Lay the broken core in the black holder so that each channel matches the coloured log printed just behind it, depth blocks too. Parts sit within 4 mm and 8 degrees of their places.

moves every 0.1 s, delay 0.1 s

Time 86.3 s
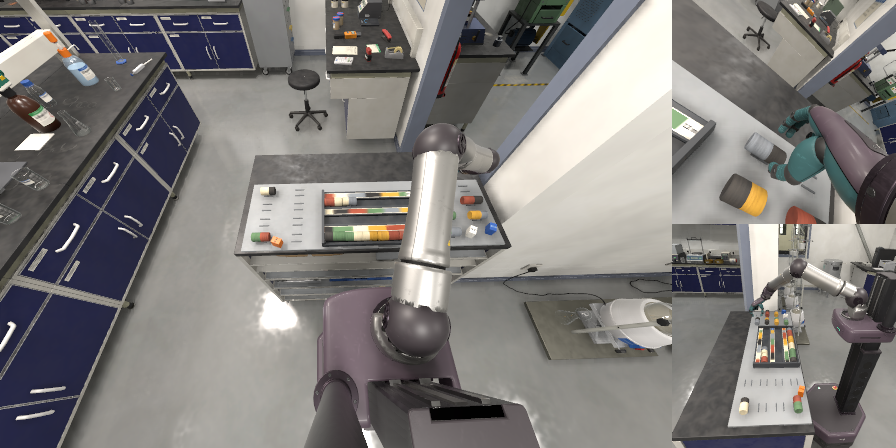C560 R610678409499600500493500600049t515515624i524579625m507579625r490540566l479539560e553580341

hold
R499500499500500499500
hold
hold
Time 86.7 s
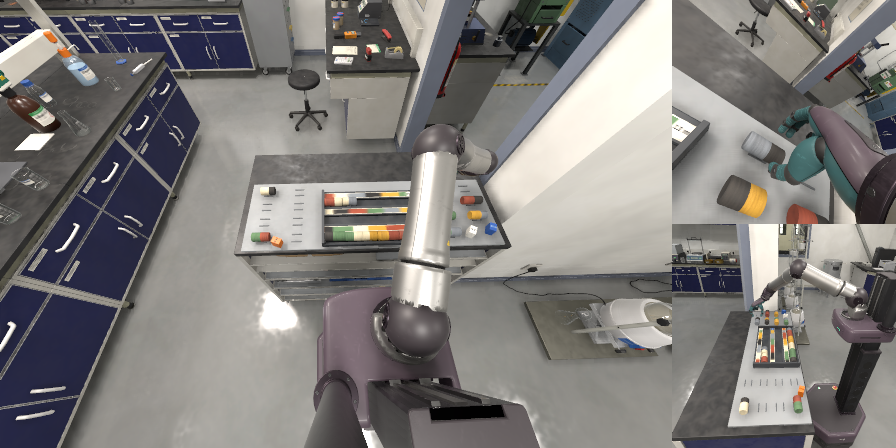C560 R611679409500600500496500600049t515515624i524579625m507579625r490540566l479539560e553581342

hold
hold
R499499499
R498499499
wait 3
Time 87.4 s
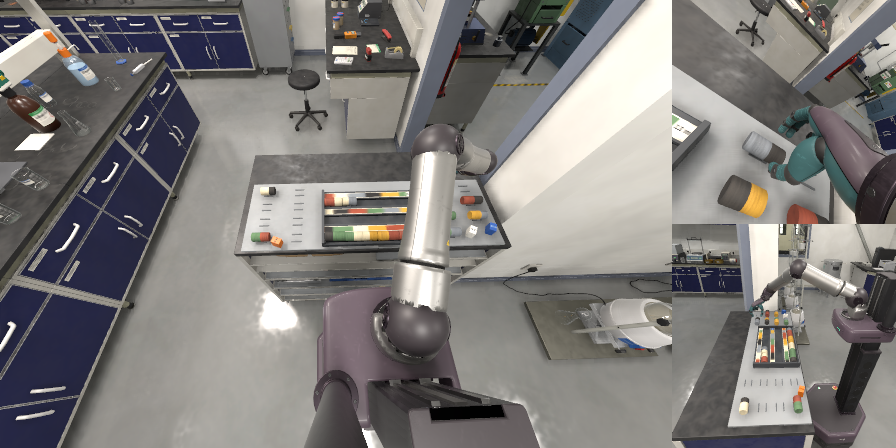C560 R611679409500600500496500600049t515515624i524579625m507579625r490540566l479539560e552580342

R498501499
R496504499t500507500i499497500m500498500r500500499l500500499
R494511499500501500500t500502500i500497500m500497500r500499500
R494517499t500508499i500496499m500496499r500500499
R495521499t500499500i500499500m500499500r500500501l501500500
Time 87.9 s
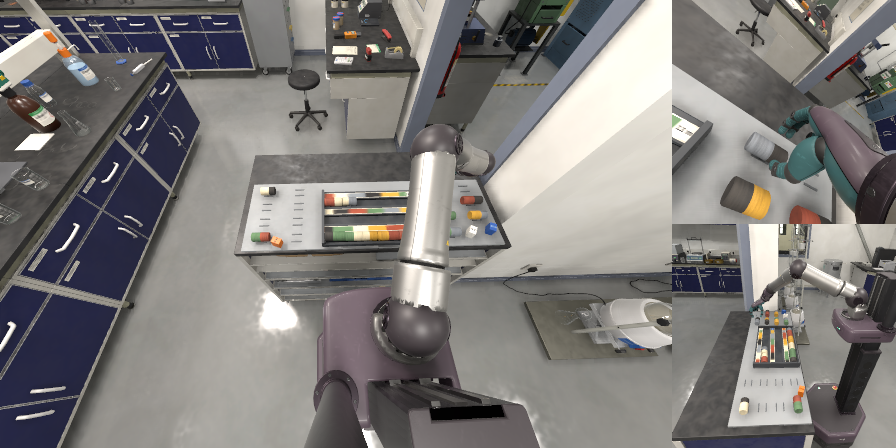C560 R610680409500600500496500600044t515519624i523577625m507578625r490540566l478539559e552581342

R497521499
R499516499
R500510499
R500505499
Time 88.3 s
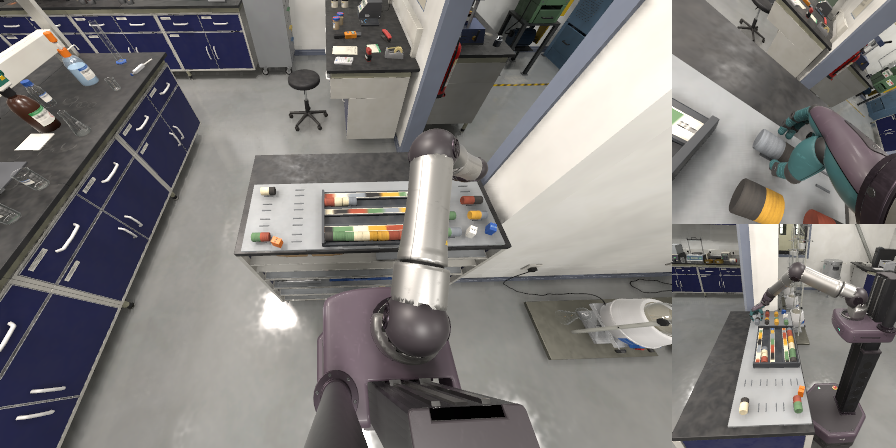C560 R608687409500600500497500600043t515518624i524576625m507576625r490540566l479539559e552585343

hold
hold
hold
Rt500505500i500494500m500495500
Rt500511500i500488500m500489500
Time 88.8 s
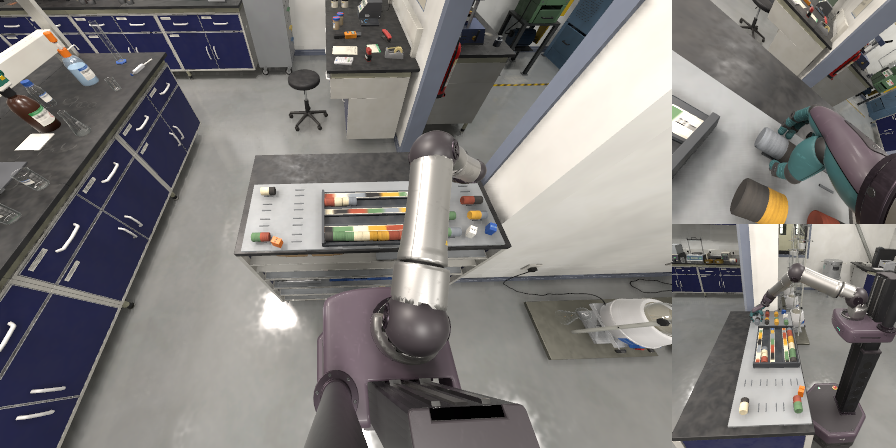C560 R608689409500600500497500600043t515518624i524576625m507576625r490540566l479539559e553586343

Rt500511500i500489500m500489500
Rt500502500i500499500m500501500r500500499
Rt501514496i499495498m499497498r500500498l500500499
Rt502525492i498489496m499491496r500500497l500500497
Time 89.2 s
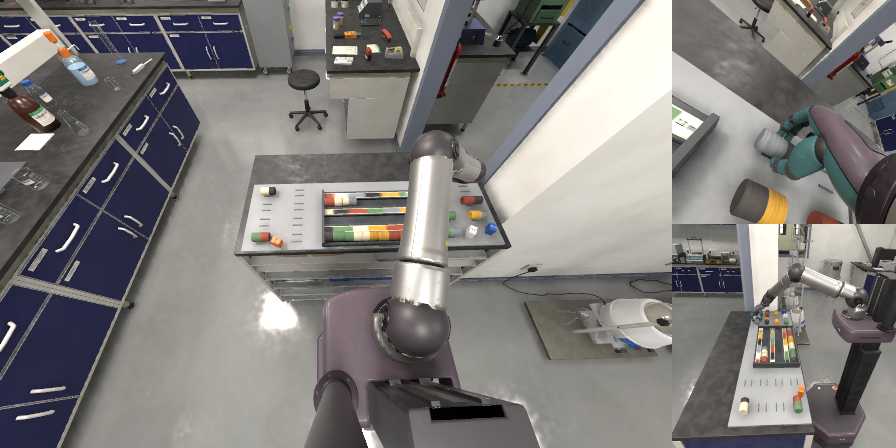C560 R608689409500600500497500600032t515522625i524569626m507570626r490540566l479539559e553586343

R500498499t503529490i498485495m499487495r500500497
R500495500r500500497l501500497
R500489499t503529490i498482495m500485495r500500497
R498480499r500500497l501501498
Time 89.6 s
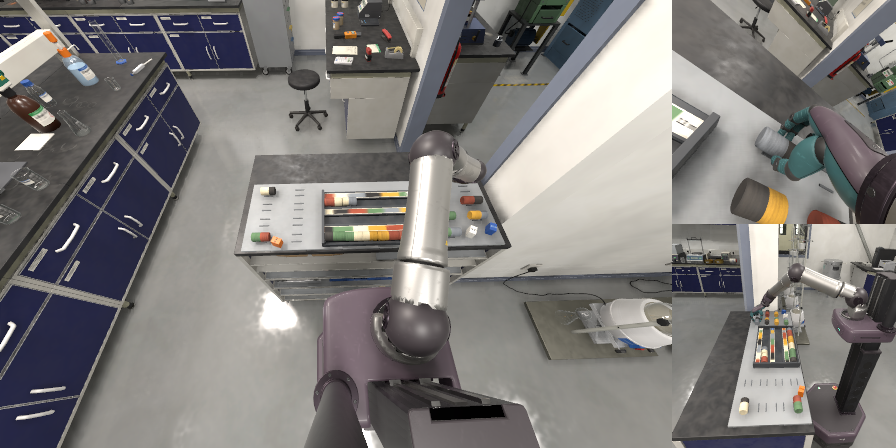C560 R608689409500600500497500600029t515525624i523570625m506570625r490540562l479539556e553586343

R494465497r500500497l500500498
R487455496
R473460492r500501497l500501498
R459474488
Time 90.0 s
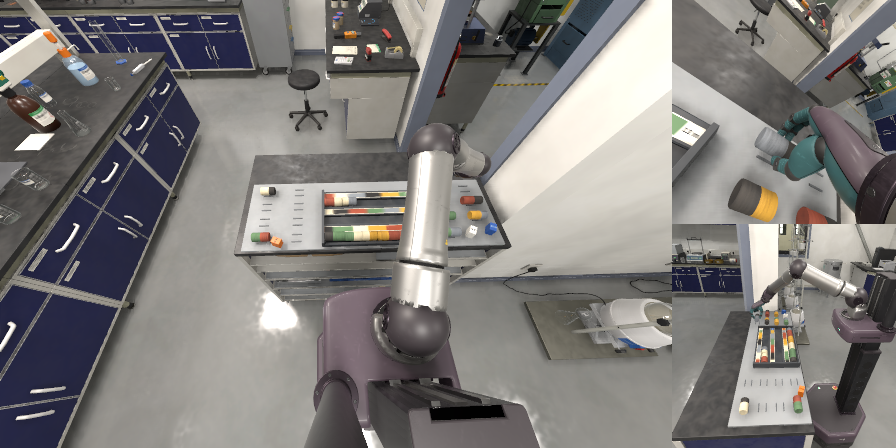C560 R607679409500600500497500600029t515525624i523569625m507569625r490540559l479539554e549579341

R446489485
R439495483r499501499l500501499
R435498482
R434499481
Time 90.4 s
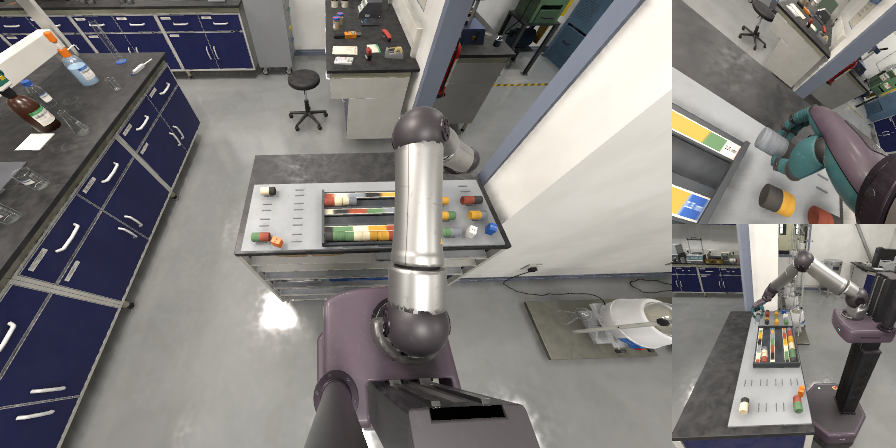C560 R590673405500600500497500600029t515525624i523569625m507569625r490541557l479541552e537568337

R434499481i499484495r500501499l500501499
R435499481
R435499481
R435499481
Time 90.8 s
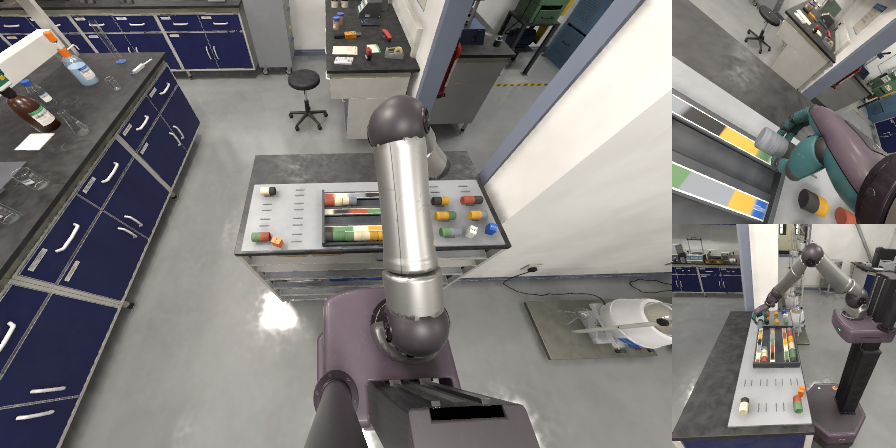C560 R567672398500600500497500600029t515525624i524569625m507569625r490542556l478542551e524559330

R436500482500499500500
R438500482e467489478
R444504484e468495482
R454507486e471501487
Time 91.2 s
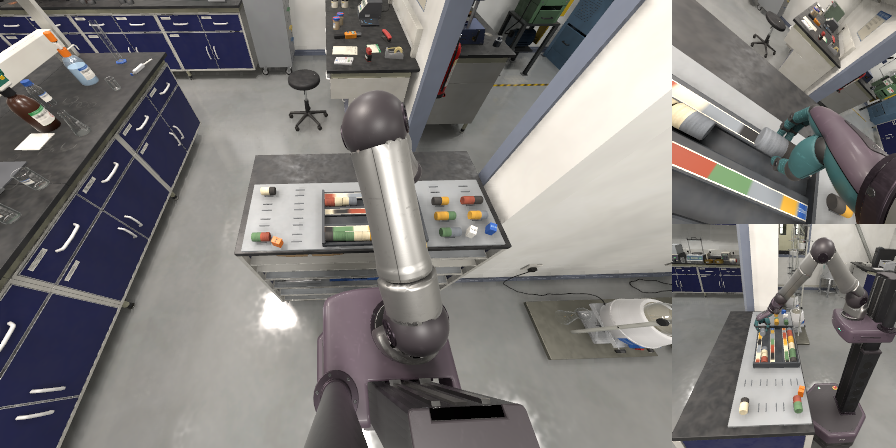C560 R545673392500600501496499600029t515525624i524569625m507569625r490542556l478542551e513553321

R470508491e480504493
R483506494e488504497
R494503497e495503500
Re499502501
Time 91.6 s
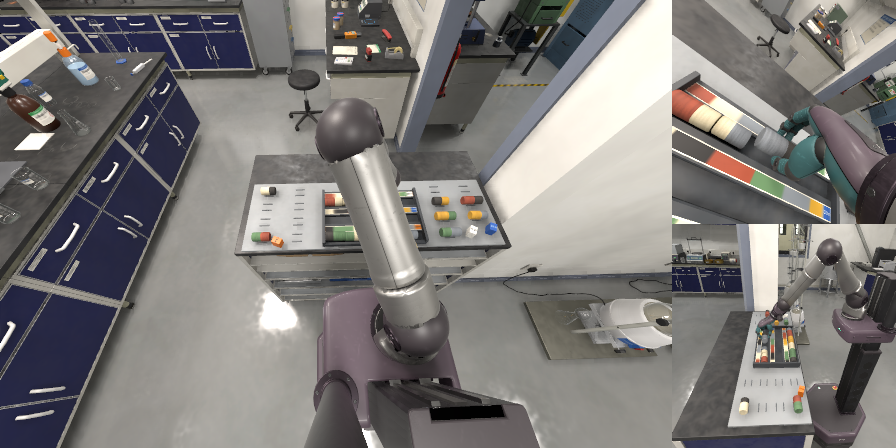C560 R532675389501600500496500600029t515525624i524569625m507569625r490542556l478542551e505554318

R500499499500500501500
hold
hold
R501499499
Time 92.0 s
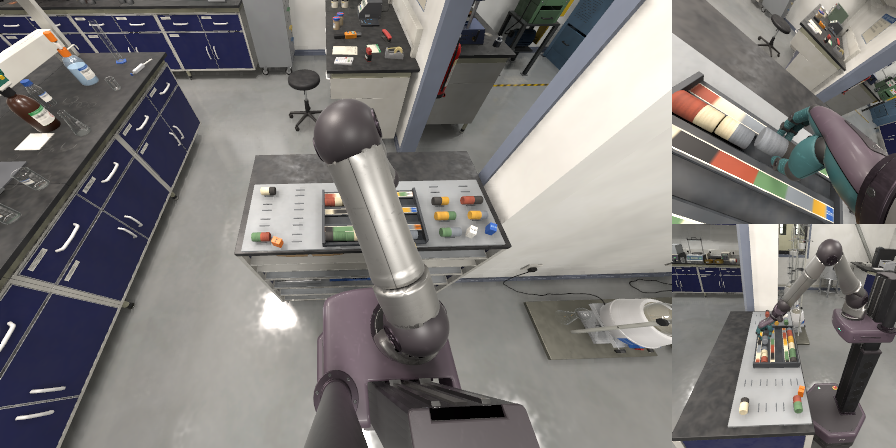C560 R531676388500600500496500600029t515525624i524569625m507569625r490542556l478542551e504554318

hold
R502501499
R503504499500501500500
R503509499
R502515499500501500500
